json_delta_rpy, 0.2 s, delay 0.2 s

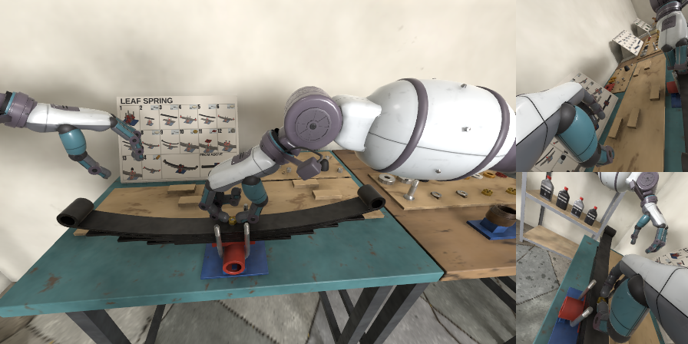R 576 25 100, 1 7 -100, 20 98 7, 3, tips 25 41 133, 28 74 136, 9 55 82. L 718 298 170, 17 -20 -97, -63 73 -26, 57, tips 21 -19 153, 30 -97 155, 6 -96 155. Base. Head -4 31. Camera 268 -6 398, 85 -6 -52, -7 -100 0

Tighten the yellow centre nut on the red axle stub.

{"right": {"position": {"x": 0.2, "y": 0.6, "z": -0.7}, "rotation": {"roll": 0.0, "pitch": -0.2, "yaw": 8.4}, "grip": 0.07, "thumb": {"thumb_x": 0.3, "thumb_y": -2.0, "thumb_z": 0.0}, "index": {"index_x": 0.0, "index_y": 1.4, "index_z": 0.0}}}
